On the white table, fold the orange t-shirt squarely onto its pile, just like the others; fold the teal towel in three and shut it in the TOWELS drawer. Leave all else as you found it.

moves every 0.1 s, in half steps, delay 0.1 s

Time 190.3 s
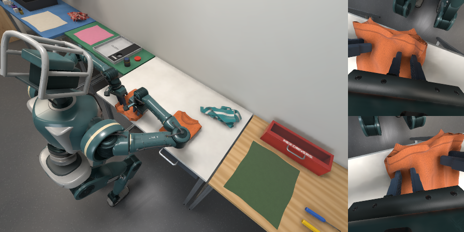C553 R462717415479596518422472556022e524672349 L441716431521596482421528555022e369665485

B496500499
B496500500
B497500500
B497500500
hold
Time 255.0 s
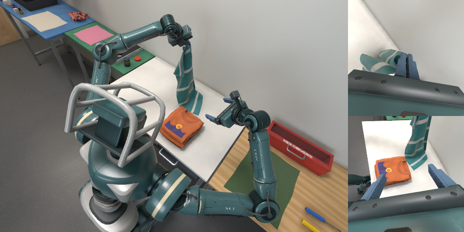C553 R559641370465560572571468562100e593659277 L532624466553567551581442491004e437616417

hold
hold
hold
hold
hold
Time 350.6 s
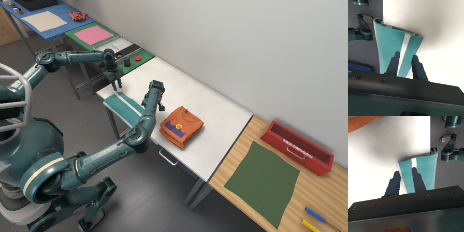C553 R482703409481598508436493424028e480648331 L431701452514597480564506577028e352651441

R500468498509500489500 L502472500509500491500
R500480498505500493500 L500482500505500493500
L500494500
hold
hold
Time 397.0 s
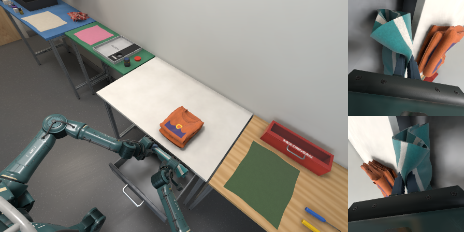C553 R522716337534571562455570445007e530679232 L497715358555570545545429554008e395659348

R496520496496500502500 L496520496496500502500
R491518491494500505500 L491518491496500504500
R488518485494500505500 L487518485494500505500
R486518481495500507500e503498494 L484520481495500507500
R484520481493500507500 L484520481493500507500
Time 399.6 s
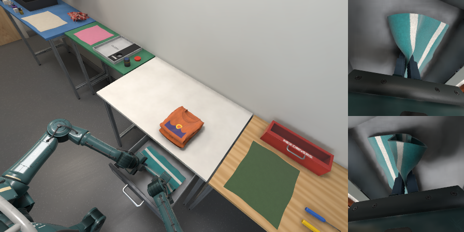C553 R508742320516590541442542430007e530688229 L483741342538590523558458569008e394667348

R500500500500500500521 L500500500500498500520
R500500498
hold
R498498500 L500498498
hold
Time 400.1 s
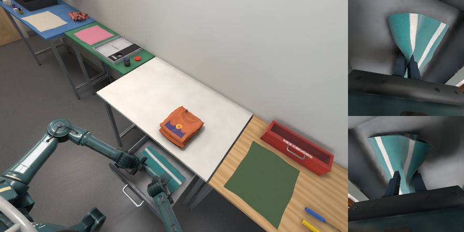C553 R509742320516590541442542430028e530688229 L483741342537590524558457570014e395668348

hold
R500500500500500500507 L500500500500500500508
hold
R500498498 L498498500
R498496498 L498496498
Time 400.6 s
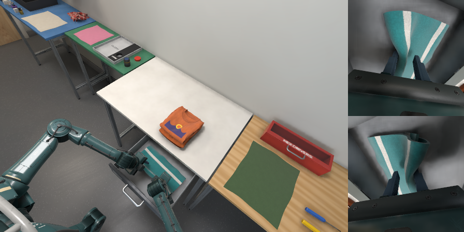C553 R508742320516590541442542430035e530688229 L483740342537590524558458570036e395667348

R498494498 L498494496
R498492496 L498492496
R497488494 L496490496
R495486494 L495488494
R493486495 L493486495
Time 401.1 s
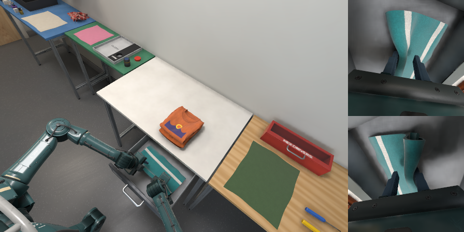C553 R508740319516590541442542430035e530687228 L482739341537590524558457570036e394666349

R493486493 L493486493
R493484489502500500500 L491484491
R491482487 L489482489502500498500
R489482487502500498500 L489482487
R489480489502500498500e504486496 L491480487
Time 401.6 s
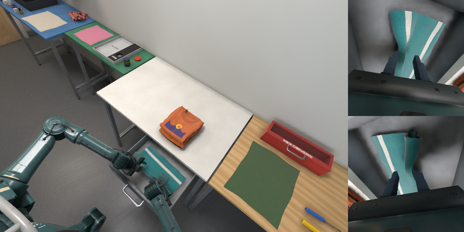C553 R506735317516589542442543431035e531685227 L480734338538589524557457569036e392664349

R489480487 L491478487502500498500
R489478487502500498500 L489476487504500498500
R489476487504500498500 L489476487
R493472491 L493474491502500498500
R495472494502500498500 L495474494504500498500
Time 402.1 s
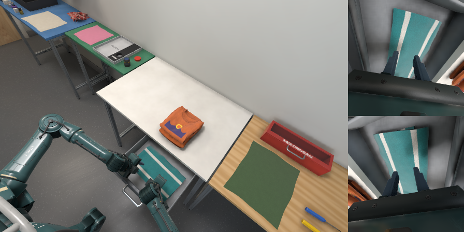C553 R502729313518588544443546432035e532683225 L477728335540588526557454569036e389661350

R498470496502500498500 L496472498
R500470498502500498500 L498468500
R502468500 L496468502502500498500
R502466498502500500500 L496468504
R504466498 L495466507
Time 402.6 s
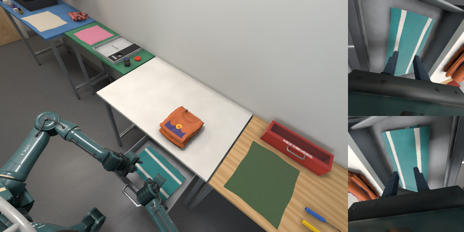C553 R502721312520587545444548433035e533679225 L476720334541587528556452567036e387657350

R504464498502500498500 L493464507502500500500
R504462498 L493462509
R506462497 L493462509e484478500
R508460497 L491460509e484474498
R506462497502500500500 L491462509
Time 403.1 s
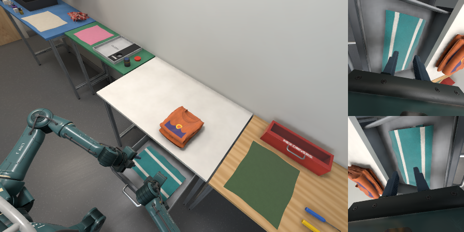C553 R503711312521586547444550433035e534675224 L474710336542586529556451567036e383652350

R502476500 L495476507502500498500
R500492500
L502500502500500500500
hold
hold
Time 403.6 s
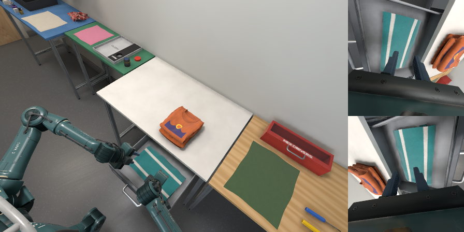C553 R504706311521586547444550434035e534672224 L473704338543586529555450567036e381649350

hold
hold
hold
R500502500 L500500498
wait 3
R488500479496500500490 L490494503500500500509
R478502460492502501480e505490489 L480488506500500502524
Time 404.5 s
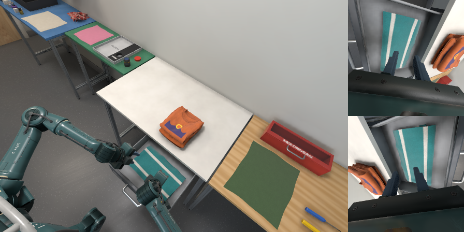C553 R504706311521586547444550434035e534672224 L473704337542586529555450567036e381649350

R475504454492502501500 L476484506
R476508456494502501487 L476486506500500502526
R476510460494502501500 L477486508
R478510462494502501493 L479486508500500500523
R478514464494502501500 L479486508498498500500
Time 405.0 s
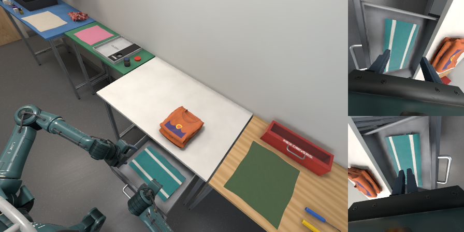C553 R498707300521588542443546432006e535672221 L467701339541586529556450566075e375648350

R479516466496502498500 L478486506498498502516
R481516468496502498500 L478486506
R481518470 L478488506500500502511
R481522472498500498500 L479488508
R481530474498502496500 L481488508
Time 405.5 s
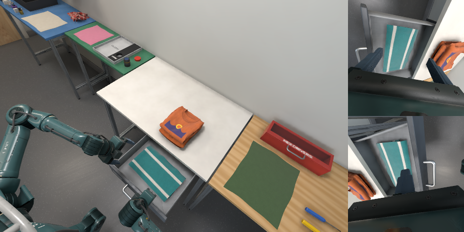C553 R492711290522590538442544431000e535673220 L461697341540587529556451567109e368647349

R481540474 L480488506
R482546476498502498500 L482488506500500502500
R486548479496502498500 L482488506
R490546485 L482488506
R495544492500500498500 L484490506
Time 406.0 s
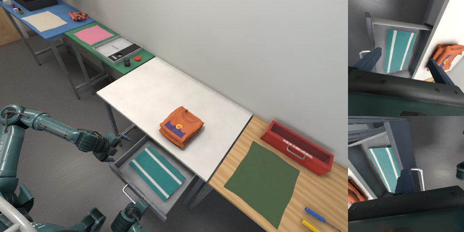C553 R487722284525590536442544431000e534679220 L456693343540587529556452567110e363647349

R498542498 L484490506
R500538502502500498500 L486490505498498502500
R502534502504500498500e497510494 L486492503e487490495
R502526502504500498500 L486492503
R502514504 L488492503
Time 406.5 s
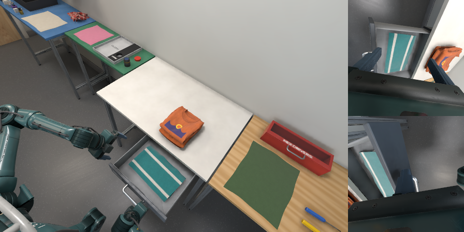C553 R487733283527589537443546432000e533685219 L452691344538588529556453568110e359646348

R507508505502500498500 L490494505
R509502509 L490494505
R512500515 L490494503
R514498519502500500500 L492494501
R518500518504500498500 L494496503500500502500
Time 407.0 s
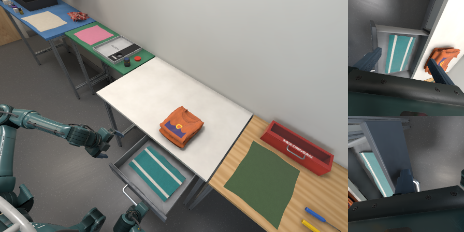C553 R489735285528588538444547432000e533685219 L449689345539588529556453568110e355646347

R518500520504500496500 L496498502
R520500524506500495500
R525500528507500493500 L498500500
R525500530509500491500
R527502532511500491500
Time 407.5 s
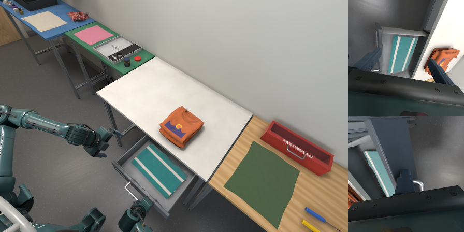C553 R494735291531585542445552435000e533685219 L448688345538588529557453568110e354646347

R529502531511500491500
R529500531511500491500
R529500533511500489500
R529502533513500489500
R527502532513500491500
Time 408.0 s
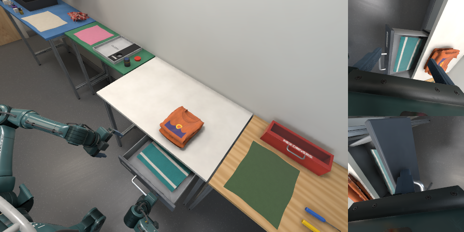C553 R501736300538577551451564440000e533686219 L448688345538588529557453568110e354646347

R527502532511500491500
R529502531511500489500e499498508
R529500533511500489500
R529500533513500489500
R530500535513500489500
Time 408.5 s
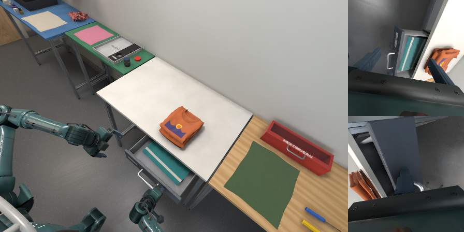C553 R509736309545567559458574448000e533686220 L448688345538588529557453568110e354646347

R530500535513500489500
R530500535513500489500
R529500533513500491500
R529500533513500491500
R527500532513500489500
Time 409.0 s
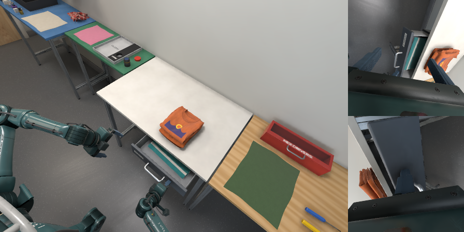C553 R517736319551554567466584458000e531689222 L448688345538588529557453568110e354646347

R527502530511500489500
R525502530509500491500
R525502528509500493500e493502515
R523500526509500493500
R523500526509500493500
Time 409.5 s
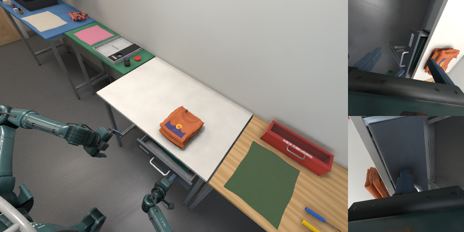C553 R524737327556542572474591468000e529691225 L448688345538588529557453568110e354646347

R523500526507500493500
R520500524507500493500
R518500520508500495500
R516500517506500495500
R513500515504502496500
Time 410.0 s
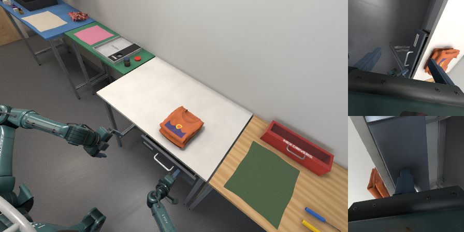C553 R529737334558532575479595475000e527694228 L448688345538588529557453568110e354646347

R513500513504502498500
R511500511504500498500
R509500507
R504500504
hold
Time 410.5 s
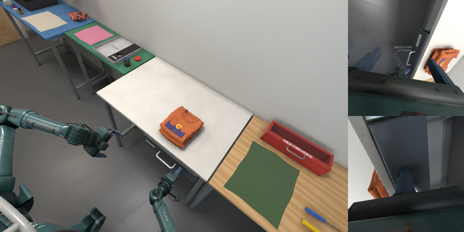C553 R532737337559528576482596478000e526695230 L448688345538588529557453568110e354646347

hold
R504500502
R507502505502500498500
R509502509
R509502509500502500500
R509502509
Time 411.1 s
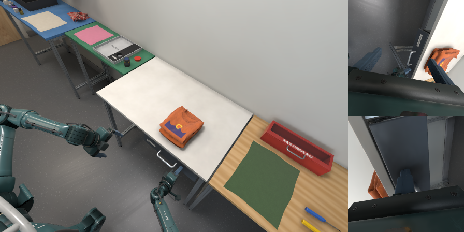C553 R533737338559527576483596479000e526695230 L448688345538588529557453568110e354646347

R509502509
R509502509
R509502507
R509500507
R507500509
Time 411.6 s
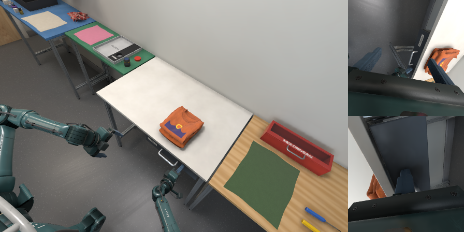C553 R535737341560527576483596479000e525695232 L448688345538588529557453568110e354646347

R507500509e499492510
R505500510
R507498511
R500502500
R500500500
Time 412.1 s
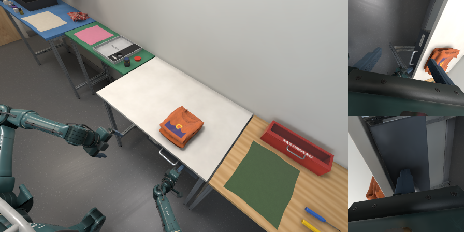C553 R536737342560527575482596479000e525694234 L448688345538588529557453568110e354646347

hold
hold
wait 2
R489496489500498500500
R478496476500496500500
R475498468500496502500
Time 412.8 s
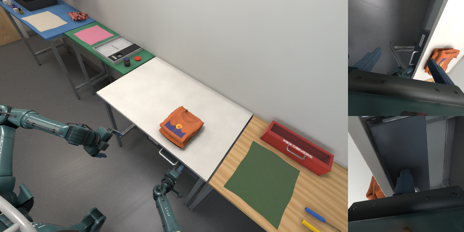C553 R535737341559527576483596479000e525694233 L448688345538588529557453568110e354646347

R477498468500496502510
R479494468498498502500
R479494468496498502526
R481492470496498502500e512488481
R481492470496498504531e510488483
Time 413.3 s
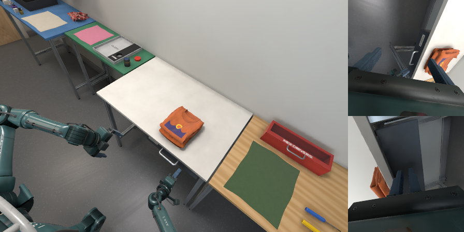C553 R529735332556530577481596477019e528694225 L448688345538588529557453568110e354646347

R481490472e510490481
R481490472496500504533
R481488472496500504500
R483486471496498504535
R485482471494498505500
